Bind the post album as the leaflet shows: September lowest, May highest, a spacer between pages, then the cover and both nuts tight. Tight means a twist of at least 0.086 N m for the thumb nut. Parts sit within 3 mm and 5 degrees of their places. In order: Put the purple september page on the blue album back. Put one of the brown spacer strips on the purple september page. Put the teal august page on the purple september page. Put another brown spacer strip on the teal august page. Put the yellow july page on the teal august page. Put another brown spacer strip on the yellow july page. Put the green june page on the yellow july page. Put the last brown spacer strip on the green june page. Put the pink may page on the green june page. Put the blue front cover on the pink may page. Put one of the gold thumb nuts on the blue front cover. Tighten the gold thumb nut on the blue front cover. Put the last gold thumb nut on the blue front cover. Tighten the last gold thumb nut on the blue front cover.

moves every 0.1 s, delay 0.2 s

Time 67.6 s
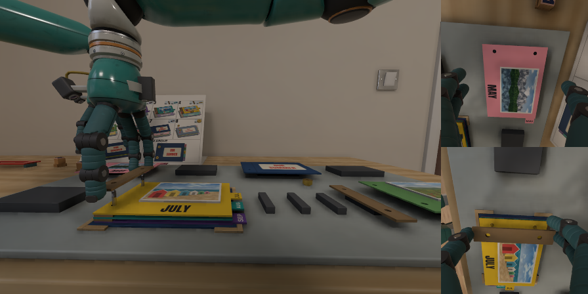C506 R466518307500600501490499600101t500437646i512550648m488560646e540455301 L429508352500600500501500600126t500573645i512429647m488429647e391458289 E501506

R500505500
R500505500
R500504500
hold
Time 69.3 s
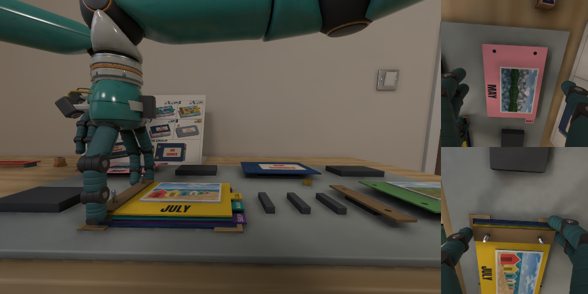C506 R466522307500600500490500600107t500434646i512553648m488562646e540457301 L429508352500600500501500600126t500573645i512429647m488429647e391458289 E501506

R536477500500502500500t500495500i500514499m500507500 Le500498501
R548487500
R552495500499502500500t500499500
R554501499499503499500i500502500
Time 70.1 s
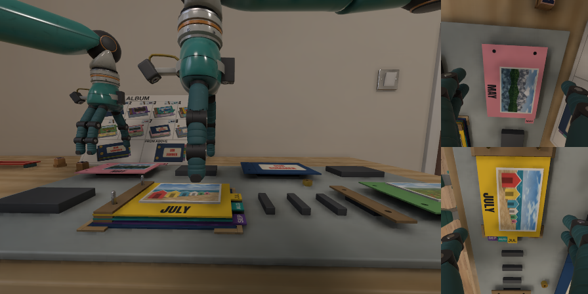C506 R500511307500600500495500600126t500428646i512571647m488572646e577451300 L429509352500600500501500600126t500573645i512429647m488429647e391458288 E501506

R554500500500502499500
R553500500500503500500
R553500500
R553500500499502499500
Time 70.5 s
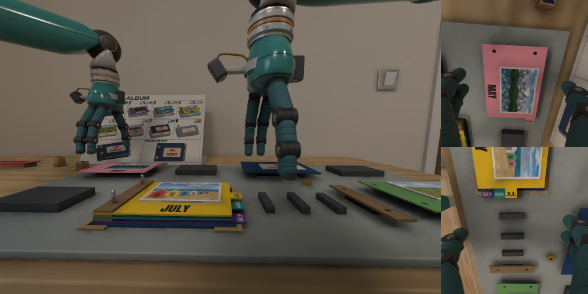C506 R523511306500600500499500600126t500428646i512571647m488572646e599451291 L429508352500600500501500600126t500573645i512429647m488429647e391458288 E501506

R553499500500502499500
R554499499500502500500e538497461
R554500499500502500500
R553500500499503500500
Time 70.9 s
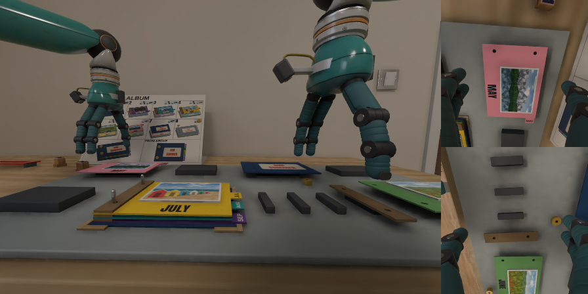C506 R546510306500600500502500600126t500428646i512571647m488572646e618452275 L429508352500600500501500600126t500573645i512429647m488429647e391457288 E501506

R551500500
R544499500500502499500
R534500500
R519500500
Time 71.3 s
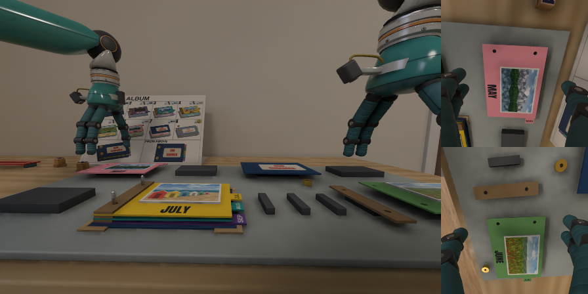C506 R570511306500600500506500600126t500428646i512571647m488572646e629452259 L429509352500600500501500600126t500573645i512429647m488429647e391458288 E501506

hold
hold
hold
hold
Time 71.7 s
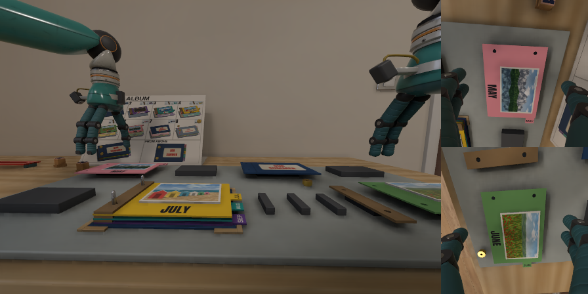C506 R575511305500600500506500600126t500428646i512571647m488572646e630452255 L429509352500600500501500600126t500573645i512429647m488429647e391458288 E501506

R504507500501500502500
R507515499503500503500
R508523499503499503500
R507528499503499503500
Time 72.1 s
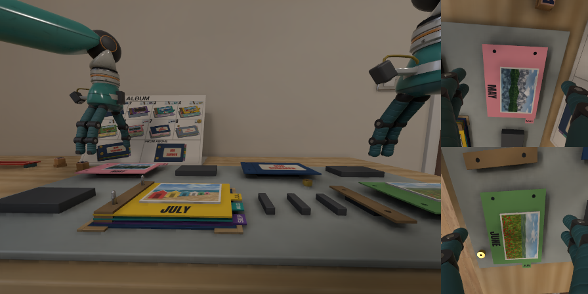C506 R576513306499600501506499600126t500428646i512571647m488572646e632452252 L429509352500600500501500600126t500573645i512429647m488429647e391458288 E501506

R505526500
R502520500
R500511500
hold
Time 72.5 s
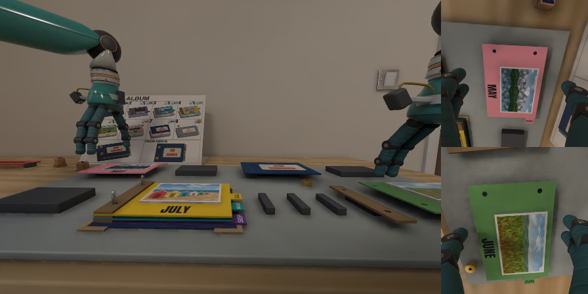C506 R579523305495600504505496600126t500428646i512571647m488572646e633455250 L429509352500600500501500600126t500573645i512429647m488429647e391458288 E501506

hold
Rt500504500i500497500m500494501
Rt500512500i500489500m500487501
Rt500512500i500489500m500487501
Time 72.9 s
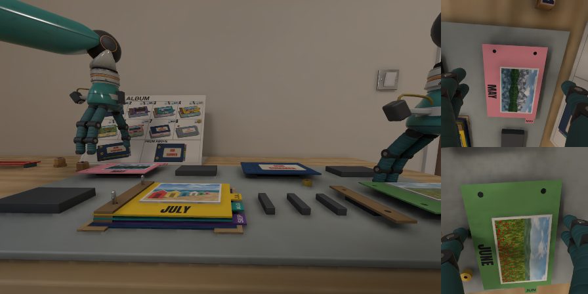C506 R579525305495600504505496600122t500430646i512569647m488568647e633455250 L429509352500600500501500600126t500573645i512429647m488429647e391458288 E501506

Rt500510500i500490500m500496500
Rt500502500i500497499
Rt500497501i500499500m500498500
Rt500501502i500497501m500494501
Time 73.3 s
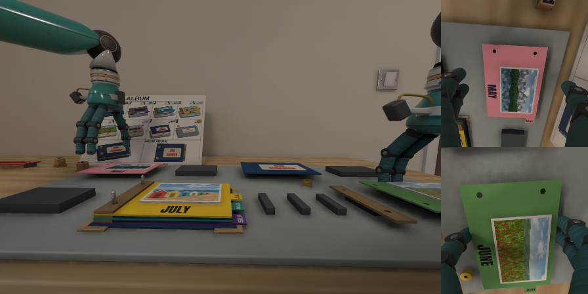C506 R579525305495600504505496600107t500437645i512561646m488562647e633455250 L429509352500600500501500600126t500573645i512429647m488429647e391458288 E501506

Rt500506502i500494502m500492501
Rt500508502i500495501m500494501
Rt500510501i500493500m500493500
hold
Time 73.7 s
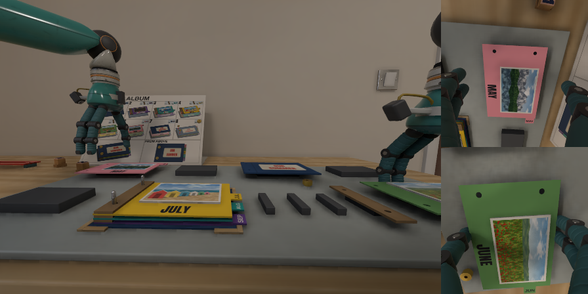C506 R579525305495600504505496600106t500436646i512559647m488559647e633455250 L429509352500600500501500600126t500573645i512429647m488429647e391458288 E501506

Rm500493501
Rm500492501
R500498500
R500489499
R498479499
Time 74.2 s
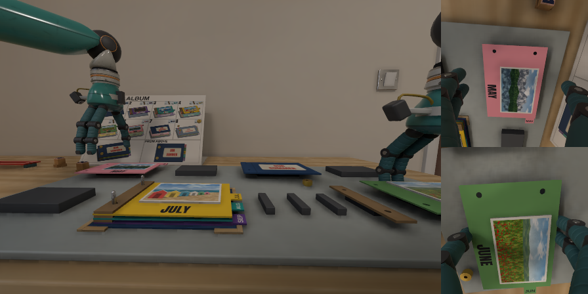C506 R579525305495600504505496600105t500437646i512559646m488559647e633455250 L429509352500600500501500600126t500573645i512429647m488429647e391458288 E501506

R486473499
R473472499500499500500
R460483497e487496528
R452494497e482497536
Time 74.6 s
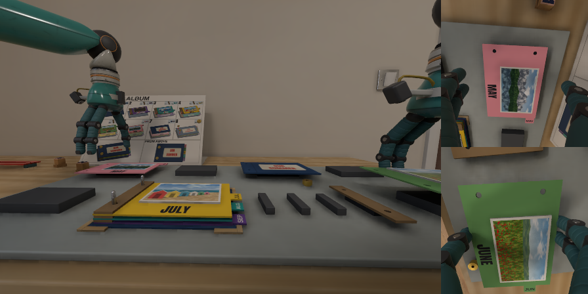C506 R573514305495600504505496600105t500437646i512559646m488559647e632453253 L429509352500600500501500600126t500573645i512429647m488429647e391458288 E501506

R448500497e476499542
R448501497
R448500497500499500500
R448500496
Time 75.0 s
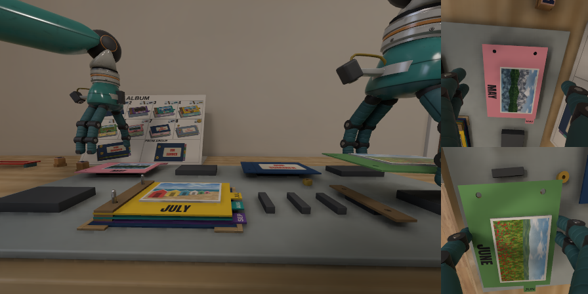C506 R551513304496600504504496600105t500437646i512559646m488559647e622452270 L429508352500600500501500600126t500573645i512429647m488429647e391458288 E501506

R449500496
R448500497500499501500e458497534
R448500497
R448500497
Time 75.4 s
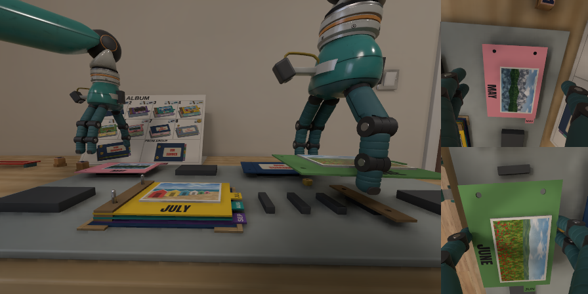C506 R532513302496600504503496600105t500437646i512559646m488559647e605452287 L429508352500600500501500600126t500573645i512429647m488429647e391458288 E501506

R449500496
R449500496500499500500
R448500497
R448500497e449498512
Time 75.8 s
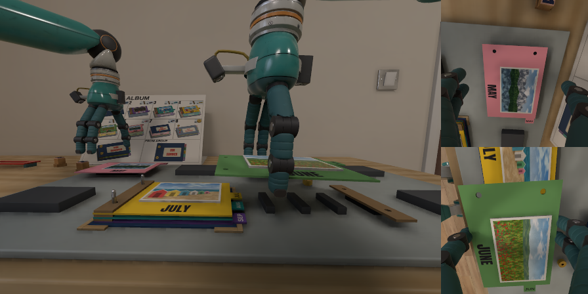C506 R509513301495600504502496600105t500437646i512559646m488559647e584452298 L429508352500600500501500600126t500573645i512429647m488429647e391458288 E501506

R449500497t500508501i500493502e450497508
R452501496500499501500e453499505
R463506497e465502502
R478511499
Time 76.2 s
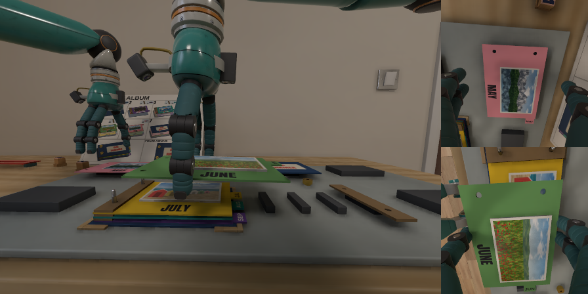C506 R487513300496600504502497600105t500437646i512559647m488559647e562451302 L429509352500600500501500600126t500573645i512429647m488429647e391457288 E501506

R491508500
R498503500
hold
hold
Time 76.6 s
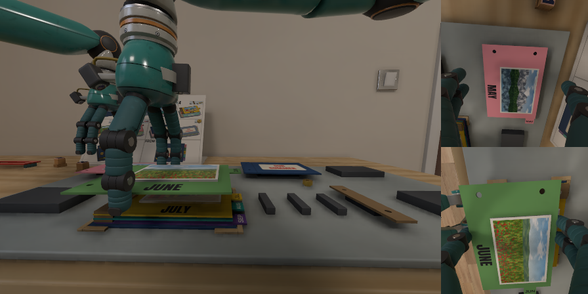C506 R479516299495600503501497600105t500437646i512559647m488559647e556453302 L429509352500600500501500600126t500573645i512429647m488429647e391458288 E501506

R501501504
R501502509
R502503513
R502503515
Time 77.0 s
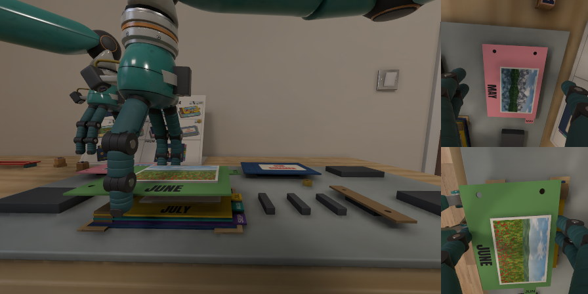C506 R479517302495600503501497600105t500437646i512559647m488559647e556453303 L429509352500600500501500600126t500573645i512429647m488429647e391458288 E501506

R502503513
R501502509
R501503505
R500504501
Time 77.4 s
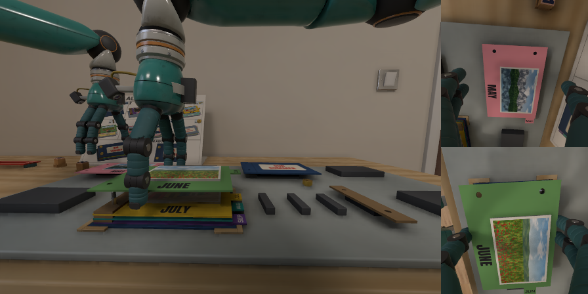C506 R479518306495600503501497600105t500437646i512559647m488559647e557455303 L429509352500600500501500600126t500573645i512429647m488429647e391458288 E501506

R500505500
R500504499
R500504500
R500504500
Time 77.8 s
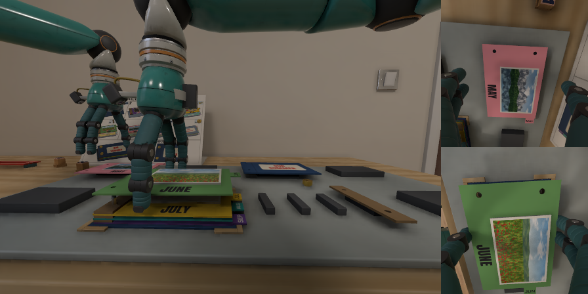C506 R480520307495600503501497600105t500437646i512559647m488559647e557456303 L429509352500600500501500600126t500573645i512429647m488429647e391458288 E501506

R500504500500500499500
R499504500499500498500
R499503500498500497500
R500503500498500497500
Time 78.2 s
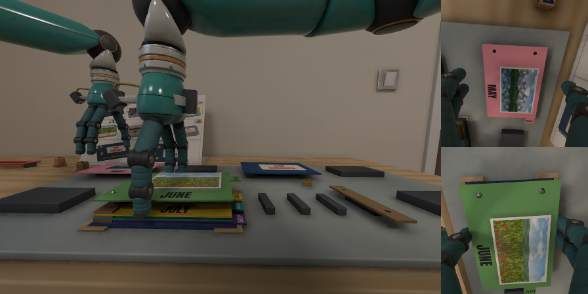C506 R479522307496600503501497600105t500437646i512559647m488559647e556457303 L429509352500600500501500600126t500573645i512429647m488429647e391458288 E501506

R500503500498500498500
R500503500498500498500
hold
hold
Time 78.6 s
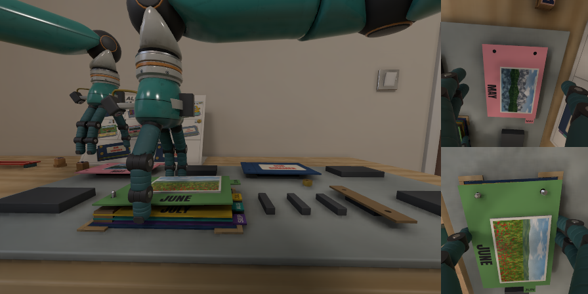C506 R480523307500600500501500600105t500437646i512559647m488559647e554458303 L429509352500600500501500600126t500573645i512429647m488429647e391458288 E501506

hold
Rt500504501i500497501m500496501
R500501500t500499500i500500501m500500501
R500499500t500498500i500501500m500501500
R500496500t500497500i500502500m500502500
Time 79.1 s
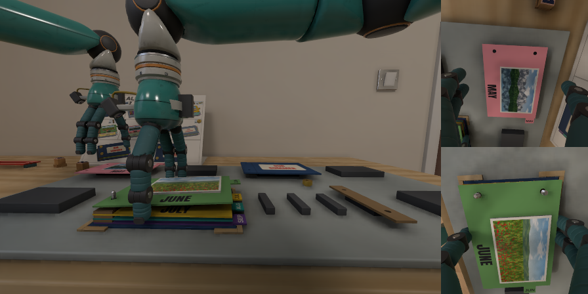C506 R480523307500600500501500600107t500436646i512560647m488560647e554458303 L429509352500600500501500600126t500573645i512429647m488429647e391458288 E501506

R501485500t500497500i500504500m500504500
R504476500t500501500i500501500m500501500
R518474499t500496500i500506500m500507500e518482497
R533478498
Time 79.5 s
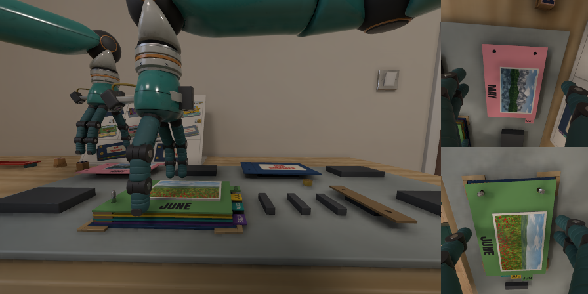C506 R481516307500600500501500600112t500434646i512563648m488563647e555455303 L429509352500600500501500600126t500573645i512429647m488429647e391458288 E501506

R544487498i500505499
R548495498500501500500t500499500
R550500498
R550500498t500501500
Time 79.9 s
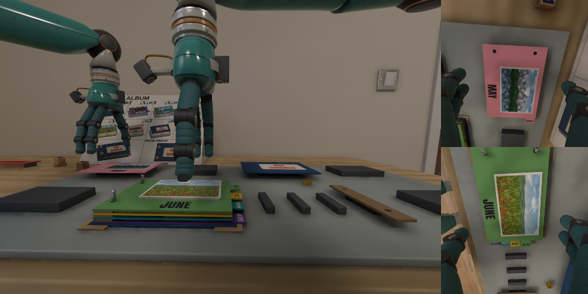C506 R497511306500600500501500600122t500429646i512568647m488569647e572451301 L429508352500600500501500600126t500573645i512429647m488429647e391458288 E501506

R550501498i500501500e548500484
R550501498e547498480
R550500498
R550500498499501499500
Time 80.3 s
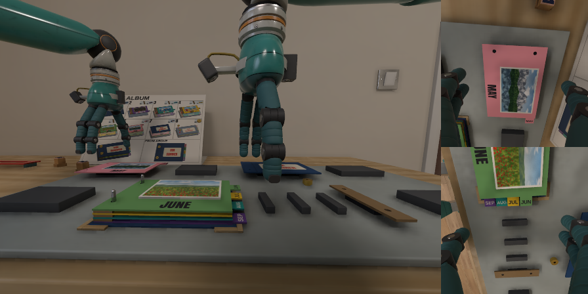C506 R519511305500600500502500600122t500430646i512569647m488569647e593451294 L429508352500600500501500600126t500573645i512429647m488429647e391458288 E501506

R550500498
R548500498
R541500498500500500500
R531500498
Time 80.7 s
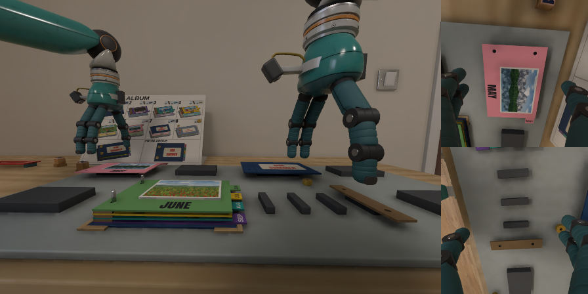C506 R541511304500600500502500600122t500430646i512569647m488569647e612452281 L429509352500600500501500600126t500573645i512429647m488429647e391458288 E501506

R516500499
R505500500
hold
hold
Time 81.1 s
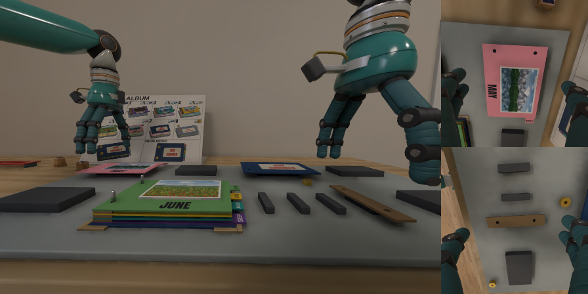C506 R549511303500600500502500600122t500430646i512569647m488569647e618452275 L429509352500600500501500600126t500573645i512429647m488429647e391458288 E501506

R500506500501497500500
R501513500501494500500
R501521501501493500500e501507501
R500526501501493500500e502507501
R500526500
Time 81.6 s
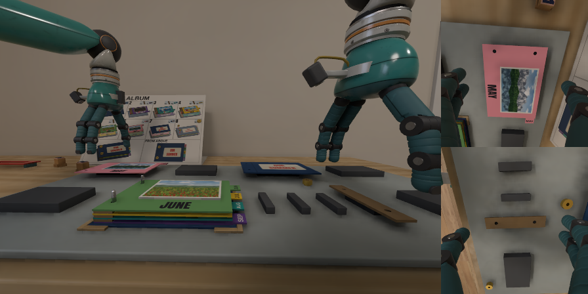C506 R549516303500600501495499600122t500430646i512569647m488569647e619454275 L429509352500600500501500600126t500573645i512429647m488429647e391458288 E501506

R500521500
R500512500
hold
hold
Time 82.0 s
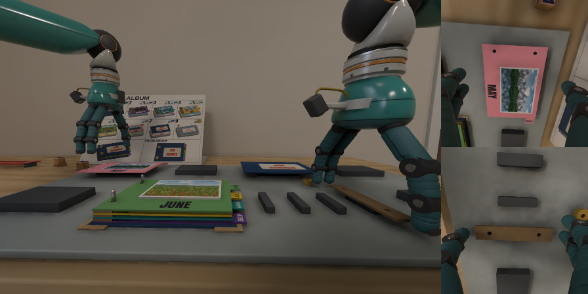C506 R549525303500600501492499600122t500430646i512569647m488569647e619458276 L429508352500600500501500600126t500573645i512429647m488429647e391458288 E501506

Rt500504500i500496500m500496500
Rt500512500i500488500m500488500
hold
Rt500508500i500489500m500490500
Rt500497500i500502500m500499500
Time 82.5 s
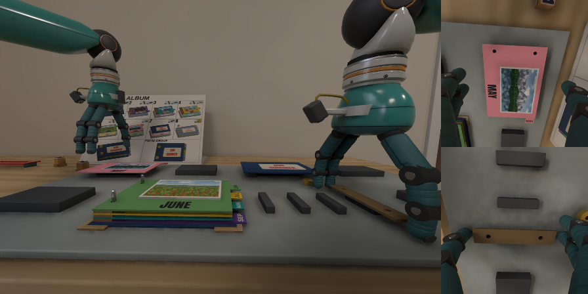C506 R549525303500600501492499600107t500438646i512561647m488561647e619458276 L429508352500600500501500600126t500573645i512429647m488429647e391458288 E501506

Rt500500502i500501501m500496502
Rt500502502i500501501
Rt500508501i500495500m500494501
Rm500494500
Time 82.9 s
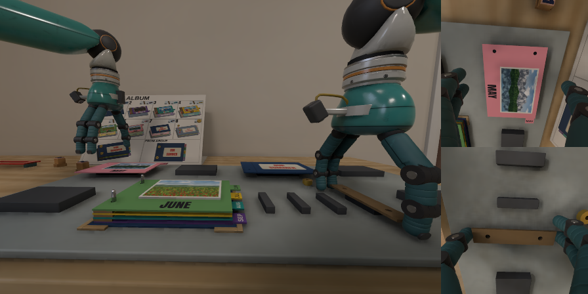C506 R549525303500600501492499600107t500436646i512559647m488561647e619458276 L429508352500600500501500600126t500573645i512429647m488429647e391458288 E501506

Rt500506500
Ri500498500m500491501
R500498500t500505500i500498500m500490501
R500488500t500506500
